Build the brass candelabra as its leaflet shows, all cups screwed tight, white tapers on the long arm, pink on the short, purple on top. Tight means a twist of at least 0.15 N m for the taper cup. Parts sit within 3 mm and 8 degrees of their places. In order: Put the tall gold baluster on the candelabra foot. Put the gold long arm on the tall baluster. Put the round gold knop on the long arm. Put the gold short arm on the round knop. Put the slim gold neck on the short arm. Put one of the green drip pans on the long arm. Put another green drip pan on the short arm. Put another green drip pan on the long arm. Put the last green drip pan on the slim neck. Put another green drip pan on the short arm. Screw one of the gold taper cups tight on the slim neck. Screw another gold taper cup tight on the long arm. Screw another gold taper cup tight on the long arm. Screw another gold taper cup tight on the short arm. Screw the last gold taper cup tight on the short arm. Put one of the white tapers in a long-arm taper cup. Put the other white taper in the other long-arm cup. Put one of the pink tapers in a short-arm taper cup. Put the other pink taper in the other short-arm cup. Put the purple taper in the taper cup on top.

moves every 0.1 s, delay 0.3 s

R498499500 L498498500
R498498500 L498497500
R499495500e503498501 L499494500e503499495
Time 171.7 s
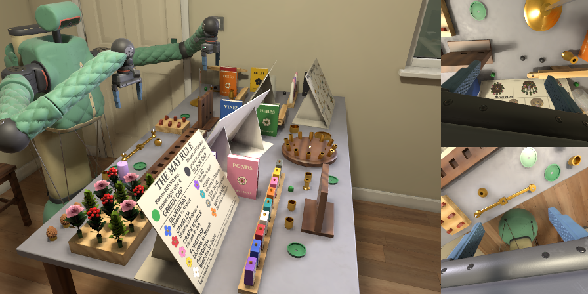C528 R406626585500600500446500416110e322624507 L487622712500600500555500584110e440620816

R499490499e503494501 L499490499e503494495
R498486499e502490501 L498486499e503489496
R498483500e502487501 L498482500e503485496
R498480500e502482501 L498479500e502482496
R499476500e503480502 L498476500e503479496
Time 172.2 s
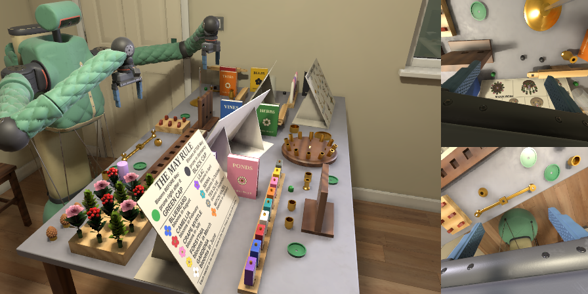C528 R406623585500600500446500416110e322620507 L487619712500600500555500584110e440617816

R499472500e504478502 L498472500e504478495
R499469500e504476502 L499469500e505477494
R498470500e504476502 L499469499e505477494
R498474500e503478501 L498473499e504478494
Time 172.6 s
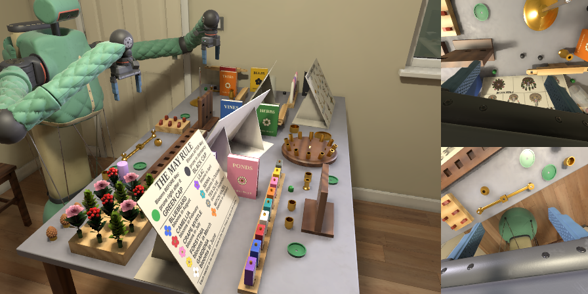C528 R406616585500600500446500416110e322614507 L487612712500600500555500584110e440610816

R498478500e502481501 L498477500e503481496
R498478500e503481501 L498477500e503482495
R499479500e503483501 L499478500e503481495
R499480500e503484501 L499480500e503483495
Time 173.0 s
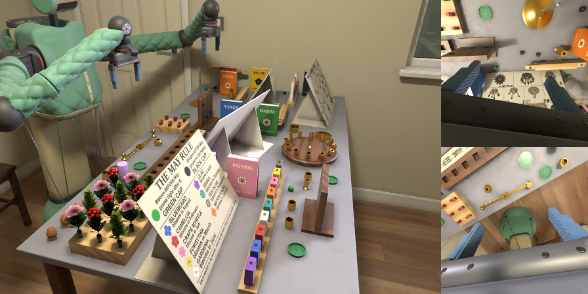C528 R406603585500600500446500416110e323601507 L487599712500600500555500584110e441598816

R498478500e503482501 L498478500e503482495
R498479500e503483501 L498479499e503483495
R498480499e502483501 L498479499e503483495
R498478499e502481501 L498477499e503481495
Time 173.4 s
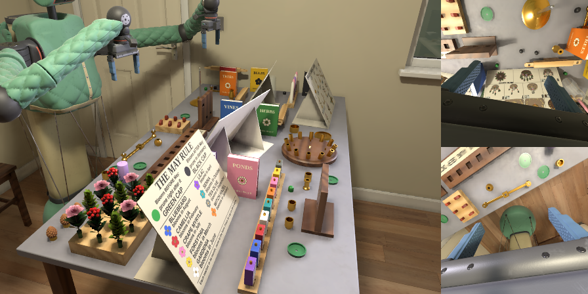C528 R406596585500600500446500416110e323595507 L488592713500600500555500584110e441591816

R498475500e503479502 L498474500e504478495
R498475500e504480502 L498475500e503478496
R499474500e504478502 L498474500e504478495
R499477500e503480501 L498476500e503479495
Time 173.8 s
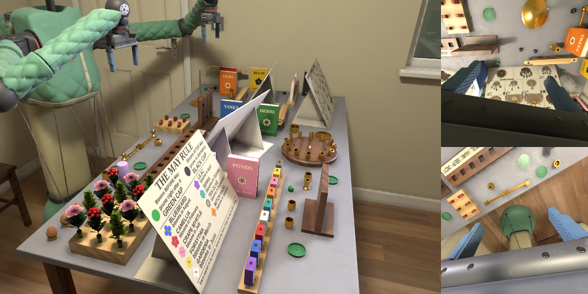C528 R406586585500600500446500416110e323584507 L487582712500600500555500584110e441580816

R498477500e503480501 L499476500e503480495
R498478500e503481501 L499477499e503480495
R498477499e503481502 L498476499e504481495
R498477499e503481502 L498476500e504481495
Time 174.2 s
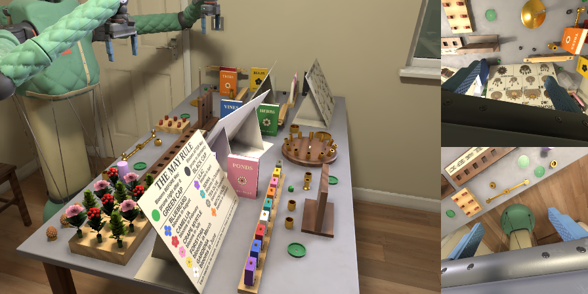C528 R406578585500600500446500416110e323576507 L487574712500600500555500584110e441573816

R498474500e503479502 L498475500e504479495
R498474500e504478502 L498474500e504478495
R498476500e503480502 L498475500e504479495
R498476500e503480502 L498475500e504479495
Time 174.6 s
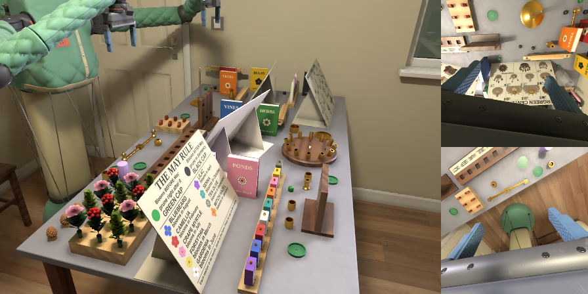C528 R406567585500600500446500416110e323565507 L488563712500600500555500584110e440561816

R498476500e503479502 L498476499e504479495
R499475500e503478502 L498475499e504479495
R498476500e503479502 L498475500e504479495
R498477500e503480501 L498476500e503478495
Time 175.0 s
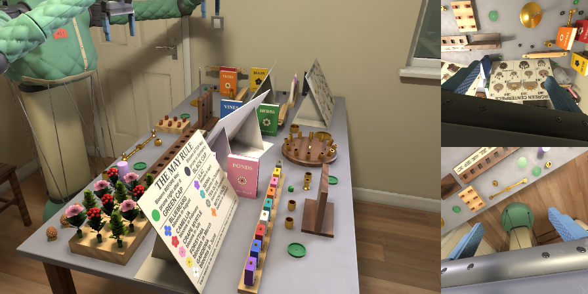C528 R406557585500600500446500416110e323555507 L487553712500600500555500584110e440551816

R498480499e502482501 L498479500e503480496
R498485499e502486501 L498484499e503484496
R498488499e503490502 L498487499e504489495
R498493500 L498492500e504496495
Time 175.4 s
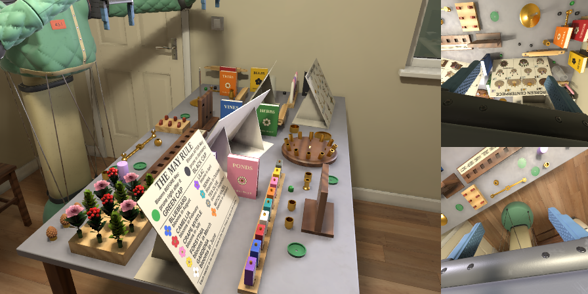C528 R406548585500600500446500416110e322546507 L487544712500600500555500584110e440542817

R499495500
hold
hold
hold
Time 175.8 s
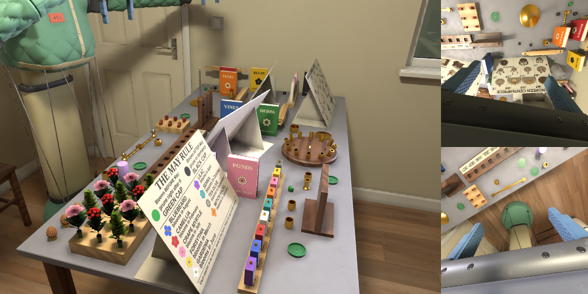C528 R406545585500600500446500416110e322543507 L487541712500600500555500584110e440538817

hold
R497497499 L497496499
R498493499e503496501 L498492499e504497494
R498486500e503489502 L498485499e504489494
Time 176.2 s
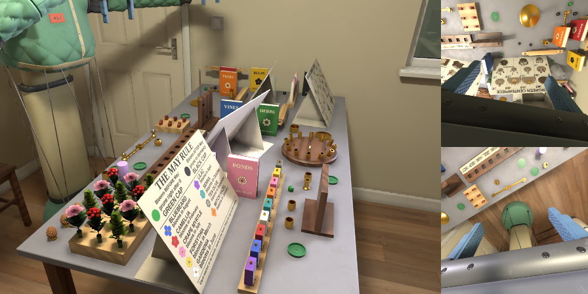C528 R406544585500600500446500416110e322543507 L487541713500600500555500584110e440538817

R498478500e503481502 L498478500e504481495
R498473500e504477502 L498473500e505477494
R498469500e505475502 L498468500e506478492
R498470500e505476502 L498469500e506478492
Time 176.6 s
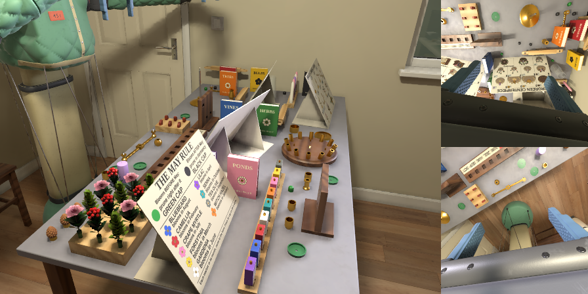C528 R406539585500600500446500416110e322537507 L488535712500600500555500584110e440533817

R498473500e504478502 L498473499e505478493
R498476500e504480502 L498476499e505479494
R498476500e504480502 L498475499e505480494
R498477499e503480502 L498476500e504480494
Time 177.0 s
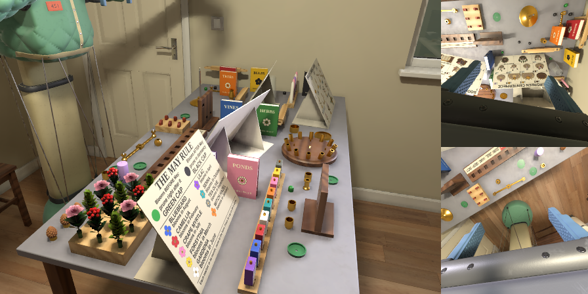C528 R406529585500600500446500416110e323529507 L487525713500600500555500584110e440526816

R498480500e502481501 L498479500e503479496
R497487500e502488501 L497486500e503485496
hold
R498498499
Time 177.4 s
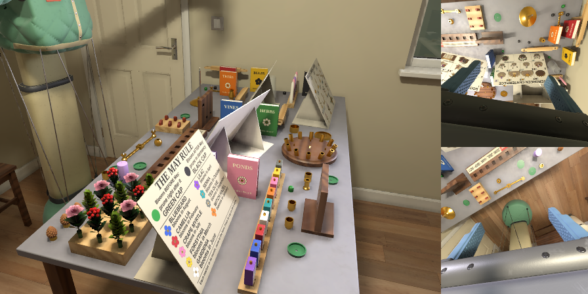C528 R406520585500600500446500416110e322519507 L488516712500600500555500584110e440516816

hold
hold
hold
B500499502
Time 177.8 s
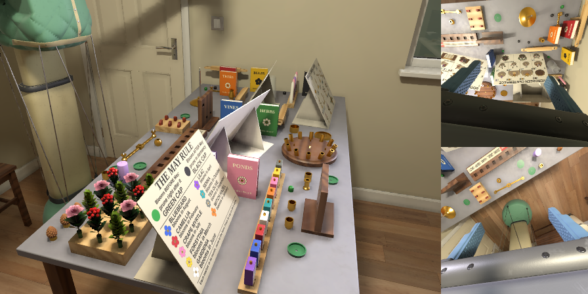C528 R406518585500600500446500416110e322516507 L487514712500600500555500584110e440512817

B501495512
B503489526
B505482541
B507477554
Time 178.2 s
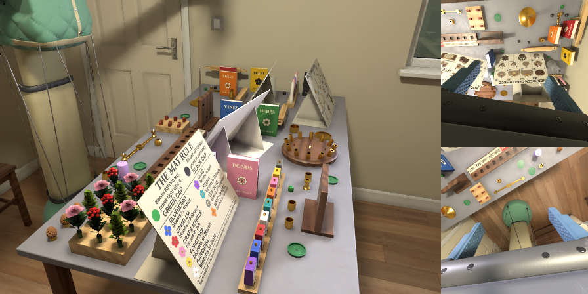C528 R407518585500600500446500416110e322516507 L487514713500600500554500584110e440512817

B508473564
B509469572
B509468574
B509470571
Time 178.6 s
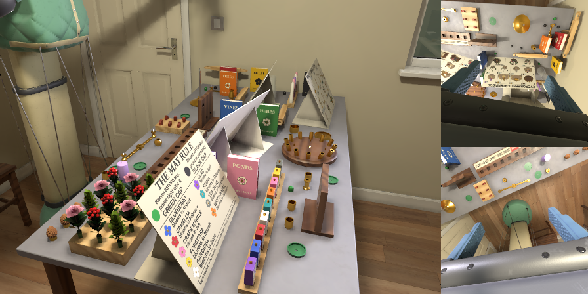C528 R417518594500600500457500410110e340516505 L480514731500600500543500590110e423512826

B508472567
L499499501 B507474560
B505480546
B504486534
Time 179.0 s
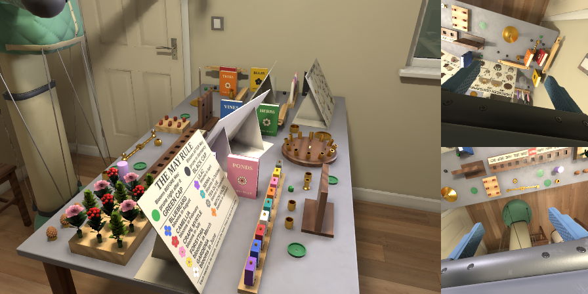C528 R432518612500600500480500402110e382516509 L462514760500600500521500598110e380512841

B502493517
hold
hold
hold
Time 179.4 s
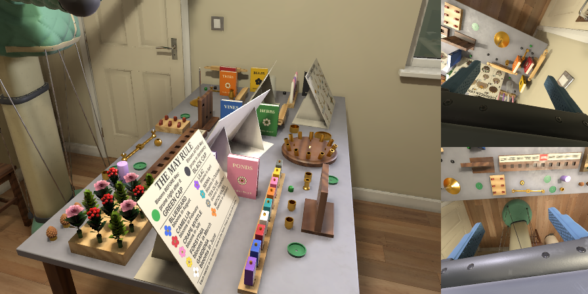C528 R438518621500600500489500401110e398516514 L453514771500600500511500599110e363512843

hold
hold
R494511494500503501500e493495490 L507507496500504501500 B500500500
R489524490501506502500e483484479 L517518494501509502500e516501493
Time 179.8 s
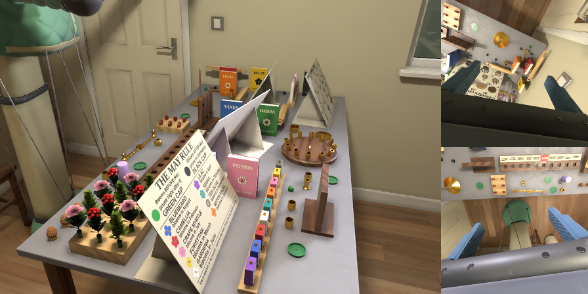C528 R438518621500600500489500401110e398516514 L453514772500600500511500599110e363512843

R483537485501511503500e473474471 L528531492501515503500e524504488
R478544483501515503500e470472469 L535538492501520503500e529509485
R474553481502519504500 L540548492502525504500
R473556481503522506500e473518475 L541548493503529504500e537512478
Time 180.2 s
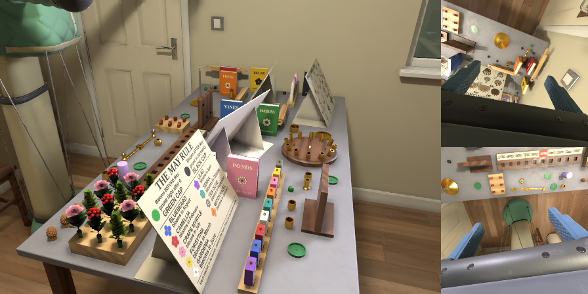C528 R435524619498600500484500401110e394512509 L458519771498600501519500598110e366512842

R473561482503524507500e472528477 L542552493504533505500e538507477
R475559484504525506460e473530479 L541550494504534504460e536508475
R475561486504526506460e472533481 L538552495505535504460
R476561487505528505460 L536554496506537504460
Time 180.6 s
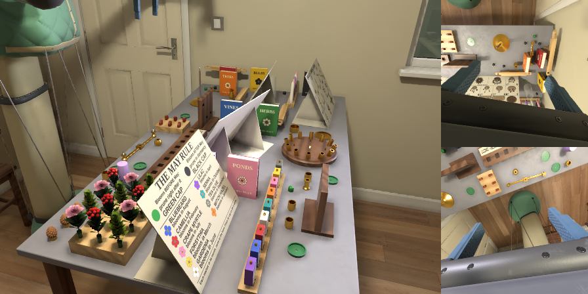C528 R425547612491600504456500410110e381509496 L475539768492600505554500584110e377516836

R480561489506528505460 L533555496507538503460
R484561490506528504476 L532557497507538501474
R485563491507528504500 L530559497507539500500e523517478
R486563492507528503500 L529561498508539500500e521516479
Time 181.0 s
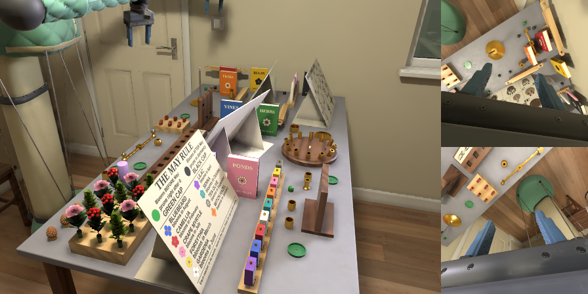C528 R416573606487598515425500433070e367521486 L491562766490598517589501546063e389520827

R488563493507528502500e469524490 L527560498508539499500e518517482
R489566494507528501500e471525492 L525562498508539498500
R492564495507526501500e475525495 L522561498507536497500
R493565496507525500500e478527498 L520564497506535496500
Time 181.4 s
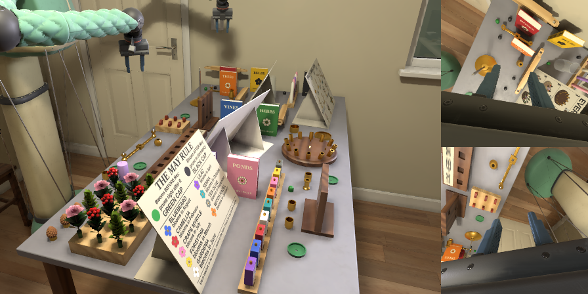C528 R411600603490595529405500469046e352533480 L504587765502596529600500492048e396526820

R496565496507524499500e482527501 L516565496505534495500
R498566495506523499500e485529503 L512565497505532495500
R499562497505520498500e491528506 L509562497504529495500
R500558499504516498500e495530509 L507561497503525496500
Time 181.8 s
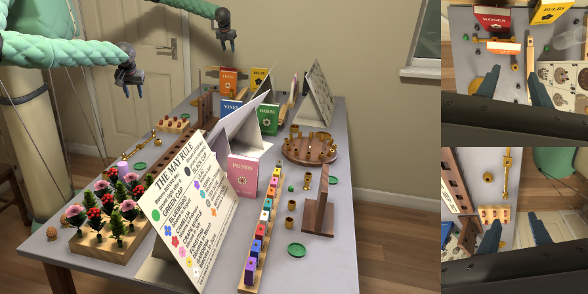C528 R408628601502592540400500506046e340543477 L514614764521592532583501444048e399534816

R501548500503510498500e499527510 L505552498502519496500
R501540500501506499500e504523510 L503542499501513497500
R501529500 L500531500500507498500
R500519500 L500518501
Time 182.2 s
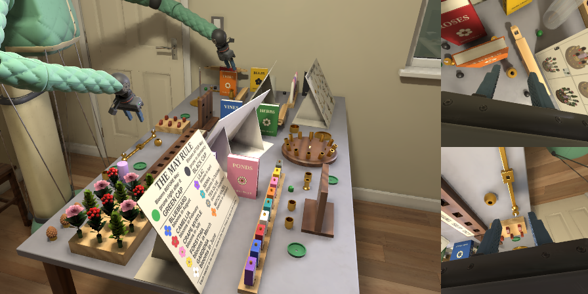C528 R407653600514589544405499531046e334554478 L518640763537589526556501417048e398543814

R500509500500500499500 L498509500
R499502500
hold
hold
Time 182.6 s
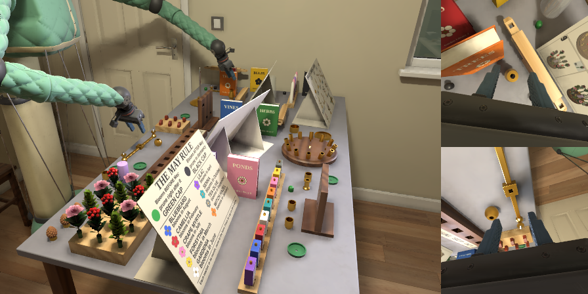C528 R408665600516588544406500535046e334561481 L519652763541588523548500412048e398549812

hold
hold
R499498500 L499497500
hold
R498498500
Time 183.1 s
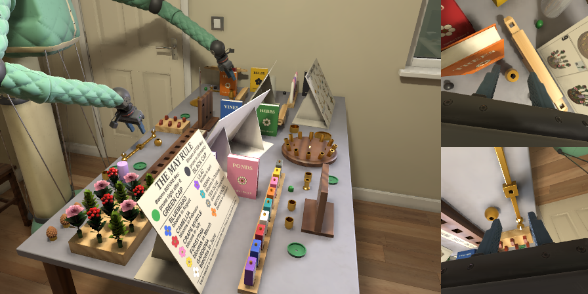C528 R408665600516588544406500535046e334562481 L519652763541588523548500412048e398549812

hold
hold
hold
R499510499 L499510497
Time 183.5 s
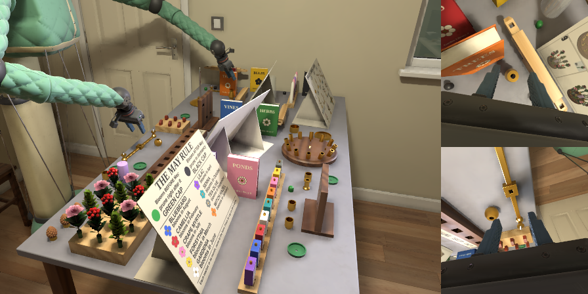C528 R408665600516588544406500535046e334562481 L519652763541588523548500412048e398549812

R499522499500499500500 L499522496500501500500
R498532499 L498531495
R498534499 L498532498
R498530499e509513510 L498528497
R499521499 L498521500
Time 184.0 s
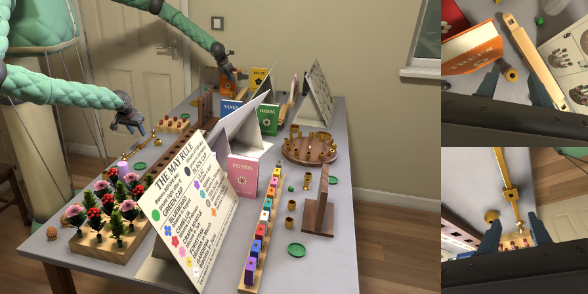C528 R408669599516588544406500534046e334564482 L519656762541588522548500412048e399551810

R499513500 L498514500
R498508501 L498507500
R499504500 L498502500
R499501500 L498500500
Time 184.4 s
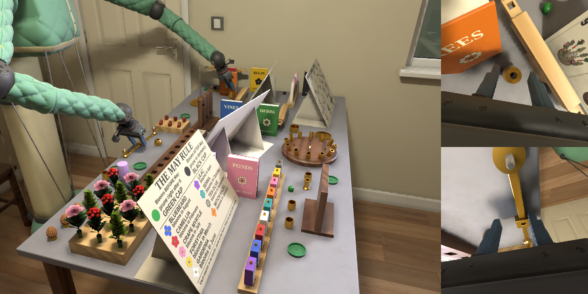C528 R408683599516588544406500534046e336570486 L519669761541588522547500412048e400558805

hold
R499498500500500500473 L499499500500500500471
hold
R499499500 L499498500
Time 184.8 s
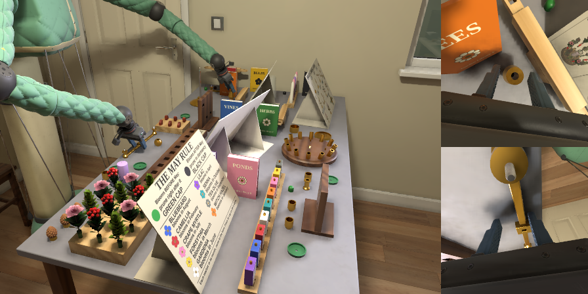C528 R408684599516588544406500534046e336570486 L518671761541588522547500412048e400559805

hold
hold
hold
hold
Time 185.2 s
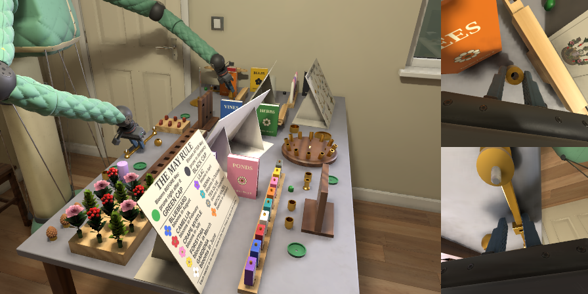C528 R408684599516588544406500534019e336570486 L518671761541588522547500412028e400559805

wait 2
R498499500500500500527
R498496500
R498485500
R498473499
R498463499
R499460499
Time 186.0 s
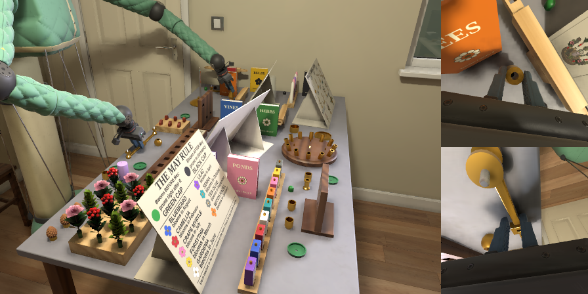C528 R407682599516588544406500534040e335569486 L518671761541588522547500412028e400559805

R500467500
R500477500e505489497
R499487500
hold
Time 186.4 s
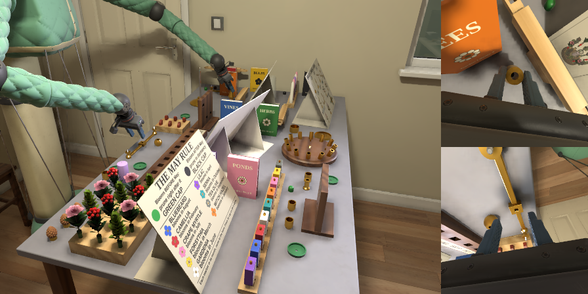C528 R407669599516588544406500534046e333564482 L518671761541588522547500412028e400559805

hold
hold
R496506492500498499500 L499486499
R492513484500496499500 L498474499500499500500
R492517483500496500500 L493461497500496500500
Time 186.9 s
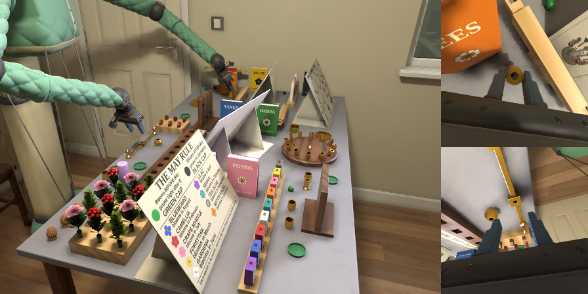C528 R407665599516588544406500534046e333561481 L518671761541588522547500412028e400559805

R494516489500496500500 L486455494500493500500e500482509
R496510495 L478450489500487499500
L470447484500481500500
L463446481500476500500
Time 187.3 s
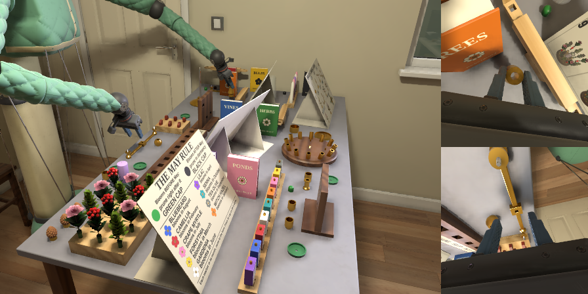C528 R405670594514588545404500529046e331560480 L517661761540588524551500414028e398552810

L461448481500473500500
L459447480500471500500
L460449479500471500500e509491495
L458450477500472500500
